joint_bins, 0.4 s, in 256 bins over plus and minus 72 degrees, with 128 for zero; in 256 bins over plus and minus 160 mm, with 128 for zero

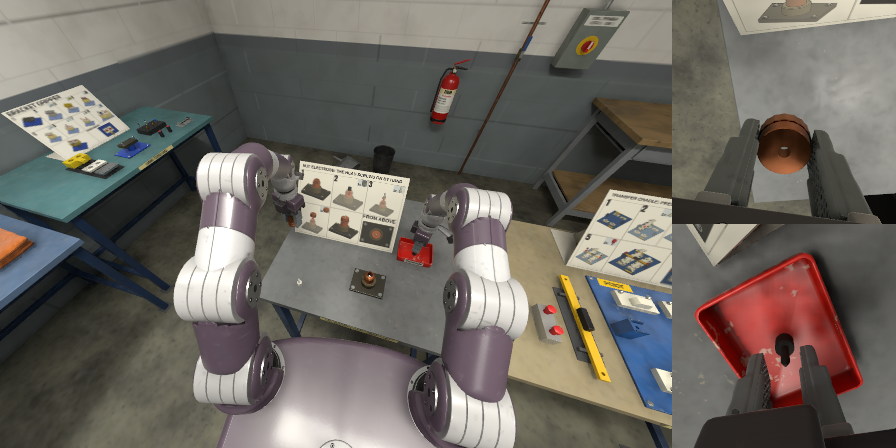R joints 5 51 12 75 0 41 -70, 551 -235 58, 1 0 -100, 91 -42 1, 26. L joints 5 29 19 79 0 52 150, 517 230 179, 0 0 -100, -41 -91 0, 39. Torso joints 758. Base. Camera 22 10 771, 64 9 -76, 13 -99 0

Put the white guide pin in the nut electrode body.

114 113 133 143 128 123 127 82 128 128 128 128 128 128 128 71 128 128 128 128
